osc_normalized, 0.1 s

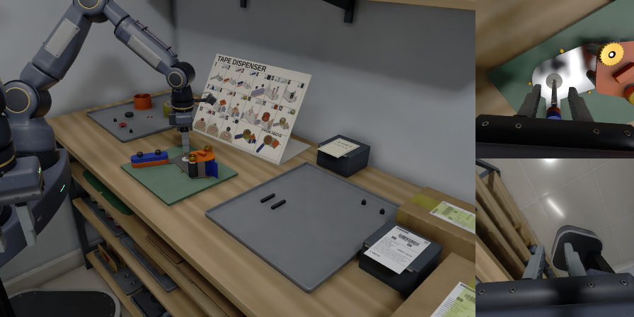R 336 -400 230, 0 0 -100, -94 -34 0, 30. L 503 244 67, 0 0 -100, 15 -99 0, 42. Base. Camera 664 -846 607, 0 88 -47, 100 0 0

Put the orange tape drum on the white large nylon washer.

[0.000, 0.000, 0.000, 0.000, 0.000, 0.000, 0.46, 0.001, -0.003, 0.068, 0.000, 0.000, 0.000, 0.24, 0.000, 0.000, 0.000]
